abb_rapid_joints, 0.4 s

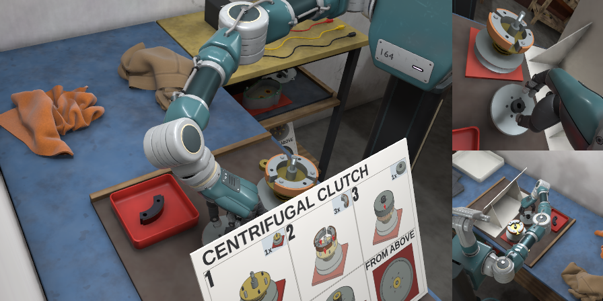R joints 86 8 -95 38 127 -94 -107, 601 13 86, 0 0 -100, -72 69 0, 40, tips 15 19 125, 24 75 126, 7 75 125, -10 40 66, -22 39 59. Torso joints 629. Base. Camera 1017 378 743, -54 -52 -66, -73 68 6
MoveAbsJ [85.6,7.6,-95.1,37.8,127.1,-93.7,-107.1], vmax, fine, tool0;
g_MoveTo 40.4;
Set_thumb [15.0,19.3,124.6];
Set_index [24.0,74.8,125.9];
Set_middle [6.7,74.7,125.2];
Set_ring [-9.8,40.2,65.9];
Set_little [-21.6,38.9,59.0];
Set_torso [628.8];
Set_base [0.0,0.0,0.0];

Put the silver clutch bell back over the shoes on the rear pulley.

MoveAbsJ [84.1,7.0,-95.1,36.6,126.2,-92.9,-108.1], vmax, fine, tool0;
g_MoveTo 40.3;
Set_thumb [15.2,19.6,124.6];
Set_index [23.9,74.8,125.9];
Set_middle [6.7,74.2,126.0];
Set_ring [-9.8,40.2,66.1];
Set_little [-21.4,38.9,59.1];
